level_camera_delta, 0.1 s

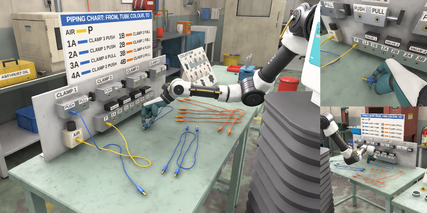R -59 504 1009, -22 87 -45, -90 0 44, 1, tips 15 35 125, 16 57 126, 6 44 64, -10 42 57, -22 42 51. Base. Camera 528, 0 38 92, 100 -1 0

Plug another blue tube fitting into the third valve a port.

R500497500500500500499t501513496i502488496m500501499r500500500l500500500 B500500500
